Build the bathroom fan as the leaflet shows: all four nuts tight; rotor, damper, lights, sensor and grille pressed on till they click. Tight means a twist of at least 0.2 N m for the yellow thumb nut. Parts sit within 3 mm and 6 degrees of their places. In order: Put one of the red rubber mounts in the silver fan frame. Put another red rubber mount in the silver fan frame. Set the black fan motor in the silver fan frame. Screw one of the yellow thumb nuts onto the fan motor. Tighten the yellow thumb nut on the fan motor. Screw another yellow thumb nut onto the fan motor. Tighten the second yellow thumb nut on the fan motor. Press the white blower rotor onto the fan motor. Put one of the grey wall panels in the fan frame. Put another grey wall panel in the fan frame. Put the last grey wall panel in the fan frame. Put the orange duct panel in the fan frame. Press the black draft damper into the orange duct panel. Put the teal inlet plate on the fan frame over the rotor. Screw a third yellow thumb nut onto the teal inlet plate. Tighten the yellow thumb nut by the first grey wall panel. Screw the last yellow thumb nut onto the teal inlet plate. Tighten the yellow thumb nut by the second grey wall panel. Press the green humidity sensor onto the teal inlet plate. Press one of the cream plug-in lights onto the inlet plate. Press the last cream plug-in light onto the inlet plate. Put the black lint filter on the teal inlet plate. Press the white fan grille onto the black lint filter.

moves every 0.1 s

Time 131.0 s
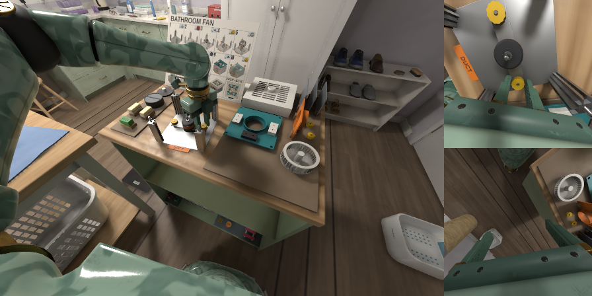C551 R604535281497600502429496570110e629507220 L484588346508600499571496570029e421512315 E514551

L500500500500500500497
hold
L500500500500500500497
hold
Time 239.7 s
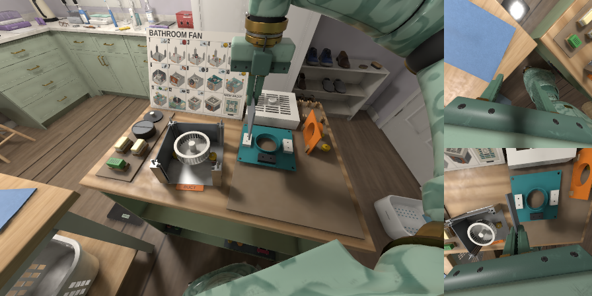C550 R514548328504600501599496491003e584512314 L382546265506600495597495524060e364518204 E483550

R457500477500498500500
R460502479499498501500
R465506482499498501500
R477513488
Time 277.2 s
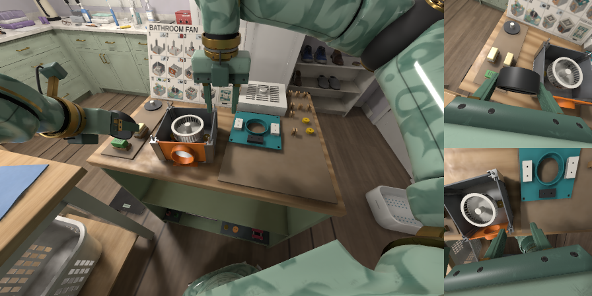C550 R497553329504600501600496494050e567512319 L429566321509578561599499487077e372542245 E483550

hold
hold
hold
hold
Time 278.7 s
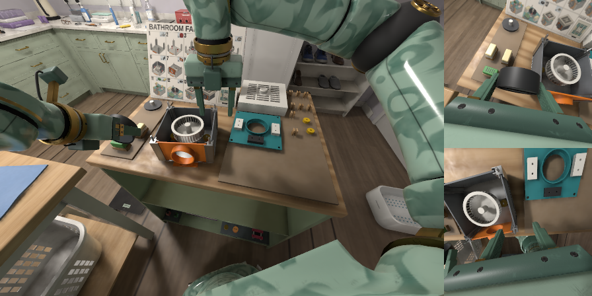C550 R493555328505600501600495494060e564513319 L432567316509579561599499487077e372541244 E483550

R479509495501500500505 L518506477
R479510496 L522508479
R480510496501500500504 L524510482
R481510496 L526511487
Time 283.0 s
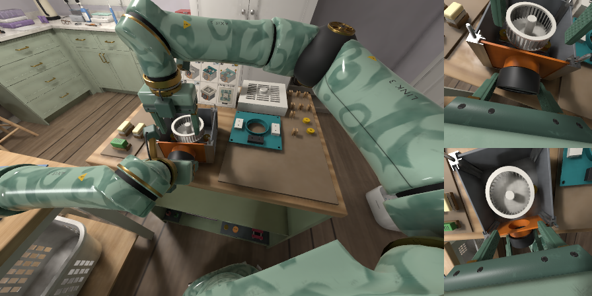C550 R469567323505600504600495493080e541519319 L468589306507578562599500489077e395552269 E483550

hold
L500500501
L501499502
hold
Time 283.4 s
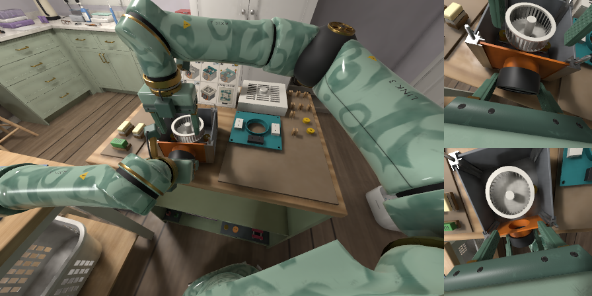C550 R469567323505600504600495493080e541519319 L468589307507578562599500489077e395552269 E483550

L500499501
hold
L500500501
L501499501
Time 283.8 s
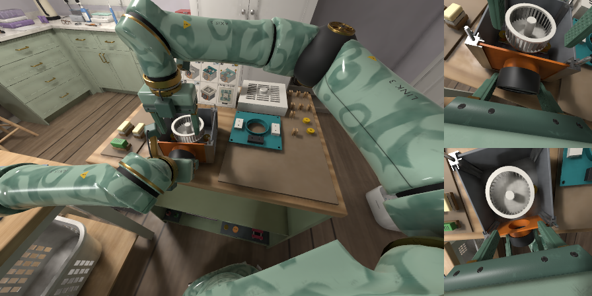C550 R469567323505600504600495493080e541519319 L468589308507578562599500489077e395552269 E483550

L501499501
hold
hold
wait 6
R500503499 L500499500
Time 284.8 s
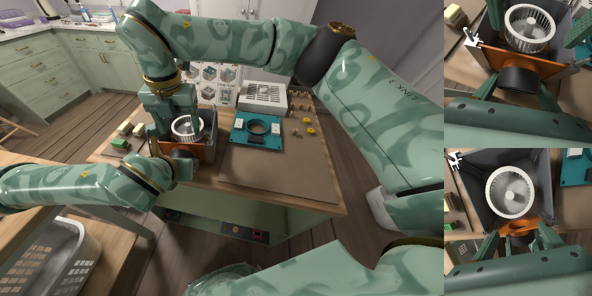C550 R469567323505600504600495493080e541519319 L468589308507578562599500489077e395552269 E483550

R500507499 L500499501
R500512499 L500500502
R500515499 L501500502
R500517499 L501499501
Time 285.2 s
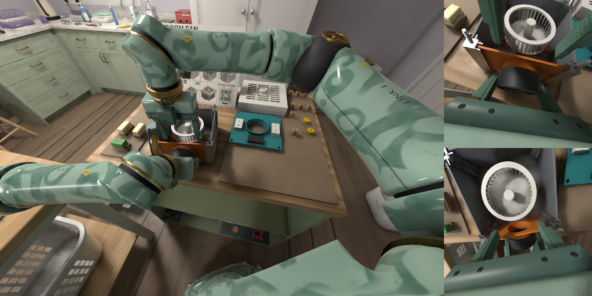C550 R469572323505600504600495493080e541522320 L468589309507578562599500489077e395553269 E483550

R500518500 L500499501
R501518500 L500499501
R501518499 L500499502
R501518499
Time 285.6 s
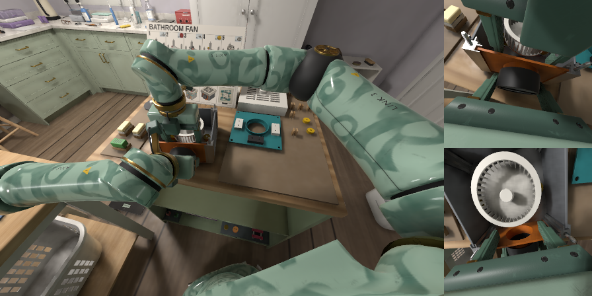C550 R469579323505600504600495493080e541527320 L468589309507578562599500489077e395552269 E483550

R501516499 L500500501
R500512500 L501500502
R500508500 L501501502
R500504499 L501500501
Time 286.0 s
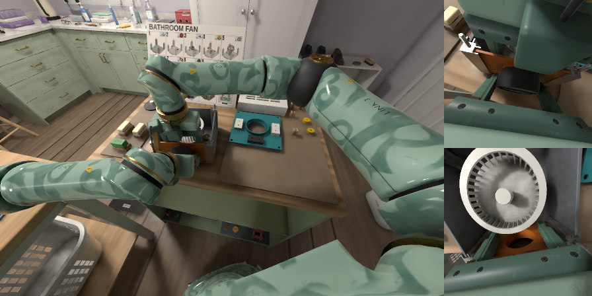C550 R469585323505600504600495493080e541530321 L468589310507578562599500489077e395553269 E483550

hold
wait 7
L500499500
R501500499499500500500
R500500499498500500500 L500499501
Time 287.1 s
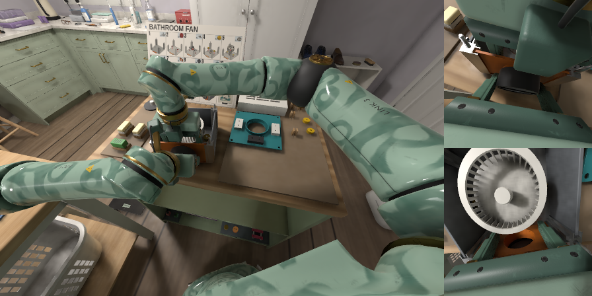C550 R469585323505600503600495493080e541531321 L468589311507578562599500489077e396553269 E483550

R500500499497500500500
R500499499496500501500 L500499501
R500499498495500501500 L501499501
R500499498495500500500 L501499502
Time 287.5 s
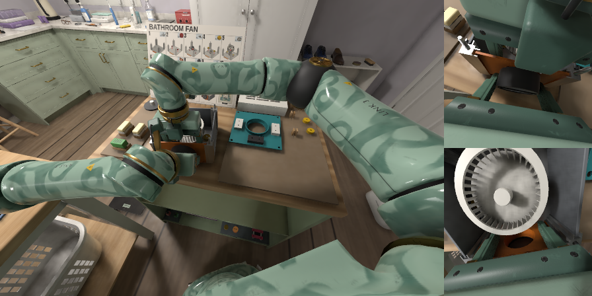C550 R469585323504600497600496494080e542532321 L468589311507578562599500489077e396553269 E483550

R500500498495500500500
R500500499495500500500 L500499501
R501500499496500500500
hold
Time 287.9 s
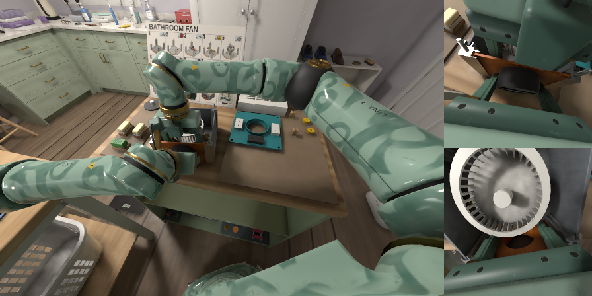C550 R469585323504600491600495494080e541533321 L468589312507578562599500489077e396553270 E483550

R500499499499500500500 L500499501
R500499499
hold
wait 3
R501500499
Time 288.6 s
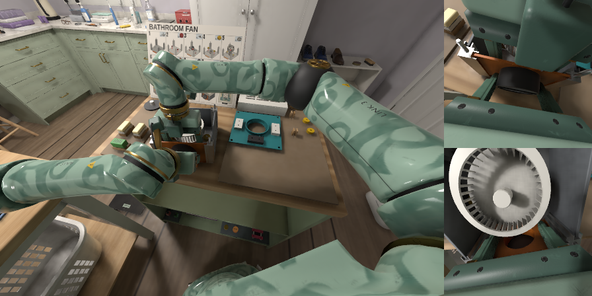C550 R469585322504599490600495494080e541533321 L468589312507578562599500488077e396552270 E483550

hold
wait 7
L500500500
R500499498 L501500501
L501500502
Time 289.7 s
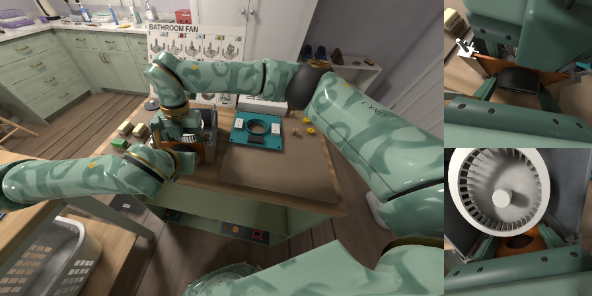C550 R469585322504599491600495494080e541533321 L469589312507578562599500488077e396553270 E483550

R500500497 L501500503
R500500496 L500500504
R501500495 L500500505
R500500494 L500501506
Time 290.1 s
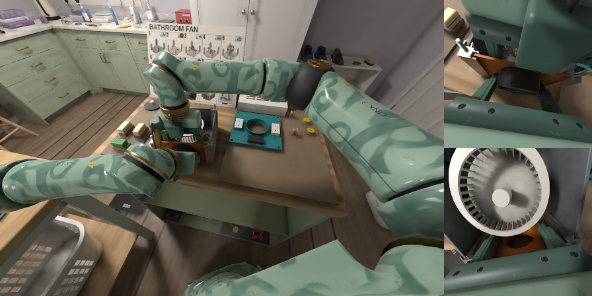C550 R469585322504600492600495494080e542533321 L468589312507579561599500488077e396553270 E483550

L500501507
R500500493 L500501508
R500500493
R500500492 L500501509
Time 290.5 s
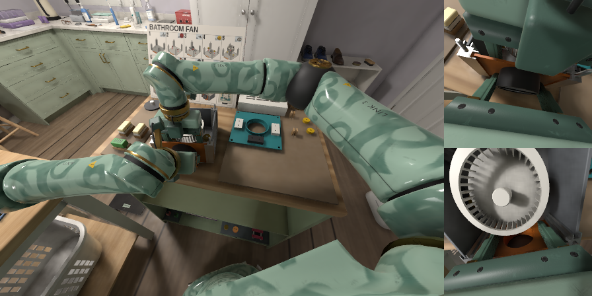C550 R469585323504600493600495494080e542533321 L468589313507579561599500488077e396553270 E483550

L500501510
hold
hold
R500500493 L500501508
R500500494 L500501507
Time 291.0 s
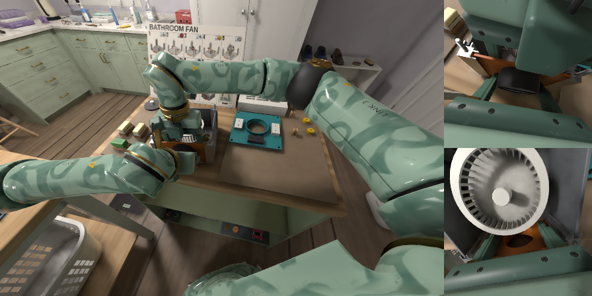C550 R469585322504600493600495494080e542532321 L468589312507579561599500488077e396553270 E483550

R500501495 L500500505
R500501497 L500499504
R500501498 L500499502
R500500499 L500498500
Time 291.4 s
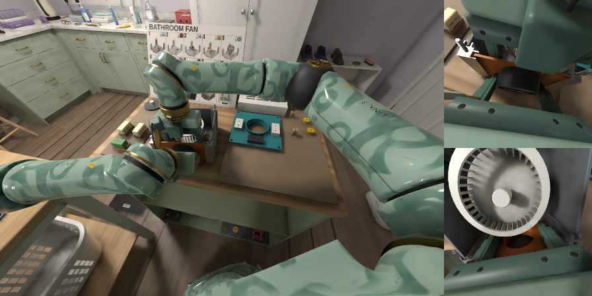C550 R469586322504600491600495494080e541533321 L468589312507579562599500488077e396553269 E483550

R500500500 L500498499
L500499498
R500500500 L500499497
R500500501 L500499497
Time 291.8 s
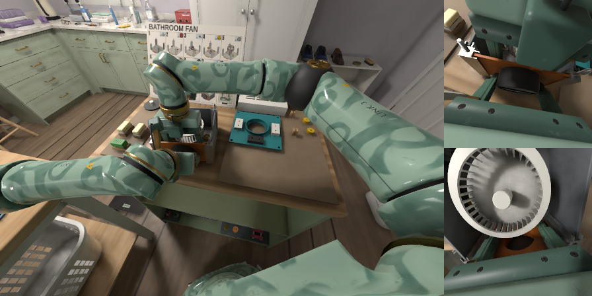C550 R469586322504599490600495494080e541533321 L468588312507578562599500488077e396553269 E483550

L500499497
R501499500
hold
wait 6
L500500496
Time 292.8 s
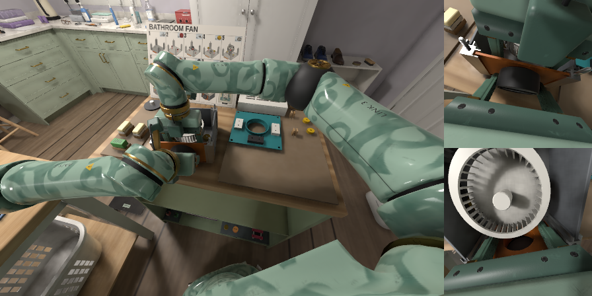C550 R469586323504599490600495494080e541533321 L468588311507578562599500489077e396553269 E483550

L500500493
L500500489
L500500487
L499500488
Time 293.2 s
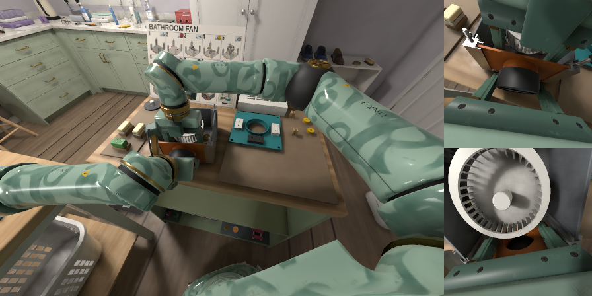C550 R469586323504599490600495494080e541533321 L468589307507578562599500489077e395553269 E483550

L499499491
hold
L501500500
L501500502
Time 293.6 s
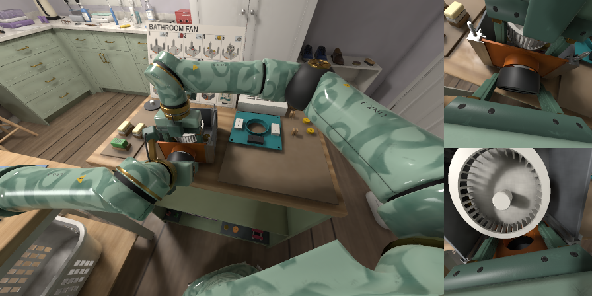C550 R469586323504599490600495494080e541533321 L468589305507578562599500489077e395553269 E483550

L501500503
L500499502
L500499501
hold
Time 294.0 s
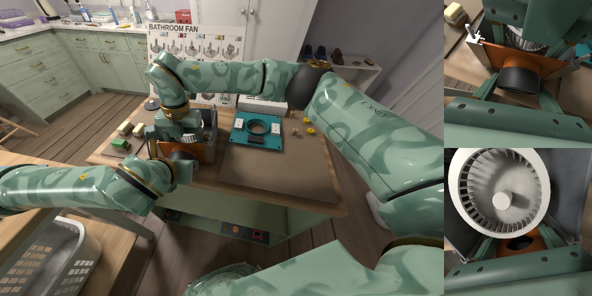C550 R469586323504599490600495494080e541533321 L468589307507578562599500489077e395553269 E483550

hold
hold
hold
L500500500
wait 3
L500499500
L500499501
L500499502
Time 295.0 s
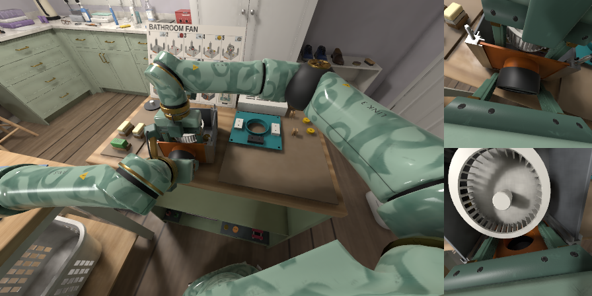C550 R469586323504599490600495494080e541533321 L468589307507578562599500489077e395553269 E483550

L501499503
L501499503
L500499502
L500499501
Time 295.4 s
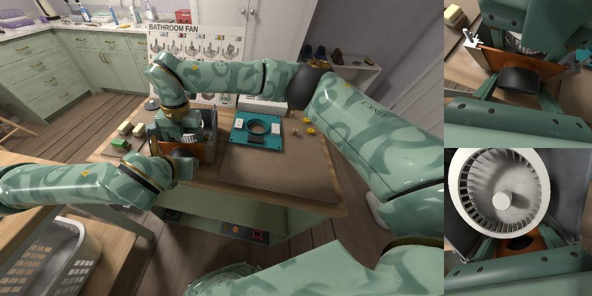C550 R469586323504599490600495494080e541533321 L468589308507578562599500489077e395553269 E483550

L500500501
hold
hold
hold
R500499499 L500499501
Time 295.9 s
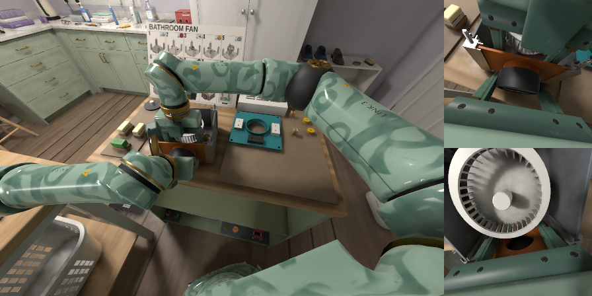C550 R469586323504599490600495494080e541533321 L468589309507578562599500489077e395553269 E483550

L500499502
L501499503
L501499503
R500499498 L500499504
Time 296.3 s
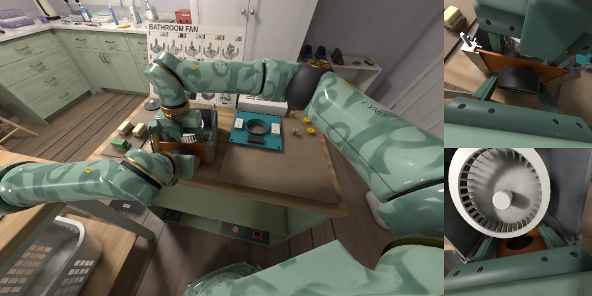C550 R469586323504599490600495494080e541533321 L468589310507578562599500489077e395553269 E483550

L500499504
L500500503
L501500503
L501500502
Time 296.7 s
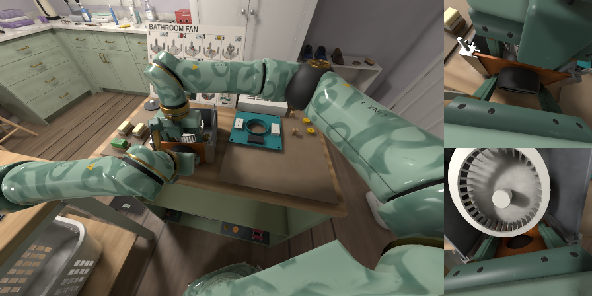C550 R469585322504599490600495494080e541533321 L468589312507578562599500489077e396553269 E483550

R500500499 L500500502
R500500498 L500500502
hold
R500500497 L500500502
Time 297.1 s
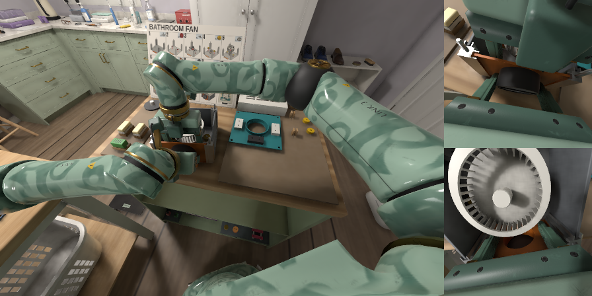C550 R469586322504599491600495494080e541533321 L468589312507578562599500488077e396553269 E483550

R500500496 L501500503
R500499495 L501500504
L500501505
R500500493 L500501506
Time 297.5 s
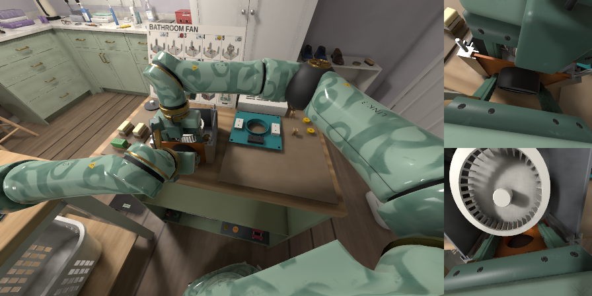C550 R469585322504600492600495494080e541533321 L468589312507579561599500488077e396553270 E483550

L500501507
R500500492
R500500491 L500501508
L500502509
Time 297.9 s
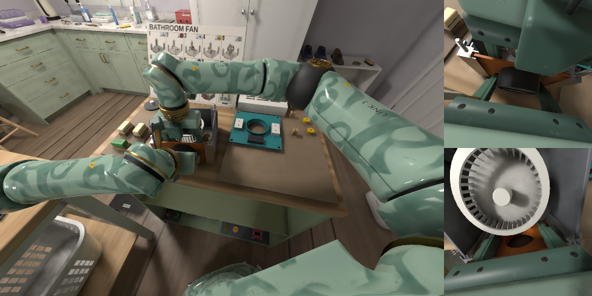C550 R469585322504600493600495494080e542532321 L469589312507579561599500488077e396553270 E483550

hold
hold
R500500490496500500500
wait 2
R500501492 L500501508
R500501493 L500501507
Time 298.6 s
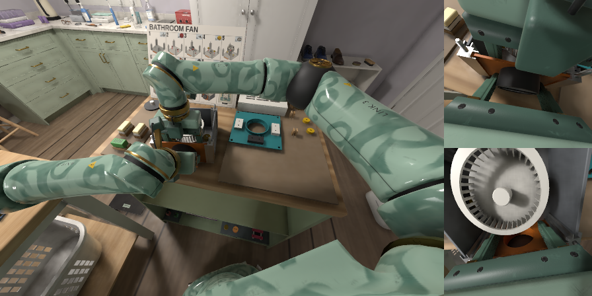C550 R469585322504600493600496494080e542532321 L468589312507579561599500488077e396553270 E483550

R500501495 L500500505
R500501496 L500500503
R500500498 L500499502
R500500499 L499499500
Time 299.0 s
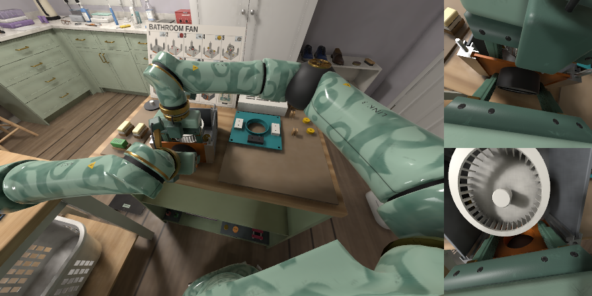C550 R469585322504600492600495494080e541533321 L468589312507579561599500488077e396553269 E483550

L500498499
R500500500 L500499498
L500499497
R501499501
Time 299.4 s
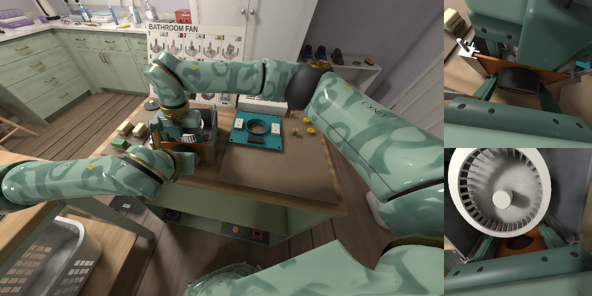C550 R469586322504599490600495494080e541533321 L468589312507578562599500488077e395553269 E483550

hold
hold
hold
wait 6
L501499498
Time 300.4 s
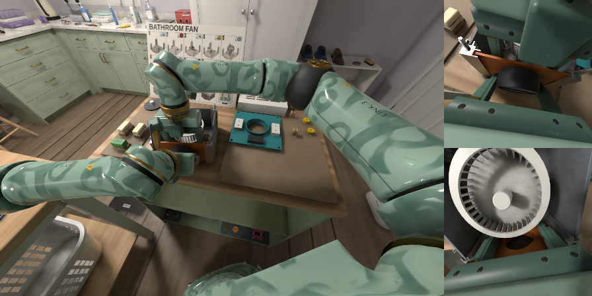C550 R469585323504599490600495494080e541533321 L468589312507578562599500489077e396553269 E483550

L501499497
L500499497
L500500497
hold
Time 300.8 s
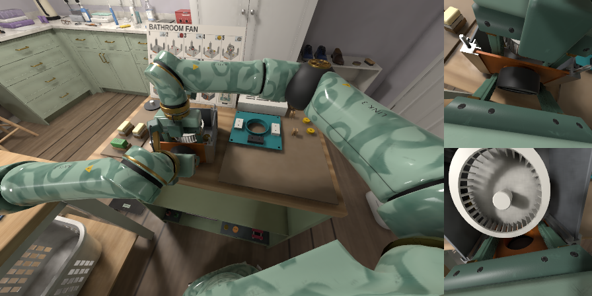C550 R469585323504599490600495494080e541533321 L468589311507578562599500489077e396553269 E483550

hold
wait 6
L500499496
L499499493
L499499489
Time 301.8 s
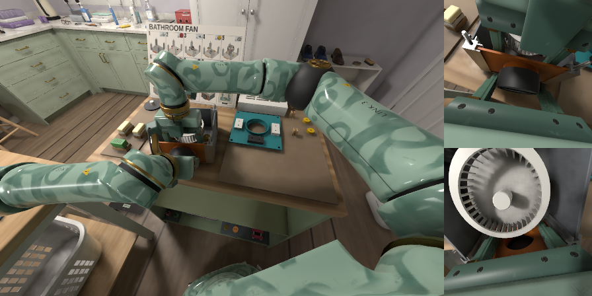C550 R469585323504599490600495494080e541533321 L468589309507578562599500489077e395553269 E483550

L499500486
L500500485
L500500485
L500499488
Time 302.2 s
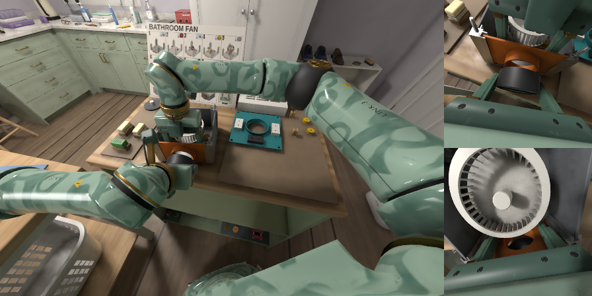C550 R469585323504599490600495494080e541533321 L468589303507578562599500489077e395553268 E483550

L500499492
L500500499
L501500504
L501500508
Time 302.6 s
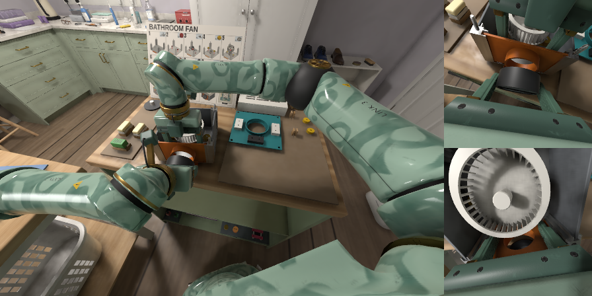C550 R469585323504599490600495494080e541533321 L468589302507578562599500489077e395553269 E483550

L501500510
L501499509
L501499507
hold
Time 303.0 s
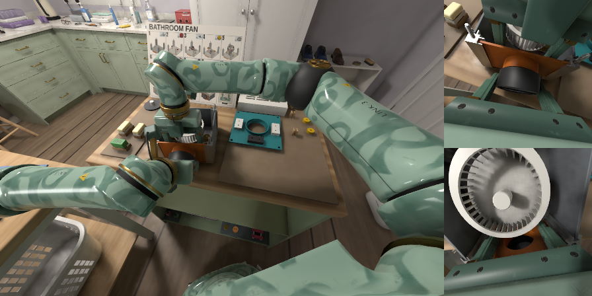C550 R469585323504599490600495494080e541533321 L468589307507578562599500489077e395553269 E483550

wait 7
L500499500
hold
L499499501
L499500502
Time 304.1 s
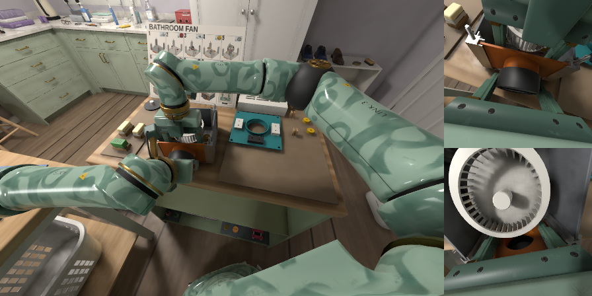C550 R469585323504599490600495494080e541533321 L468589307507578562599500489077e395553269 E483550

L499500502
L500500502
L501499502
L501499502
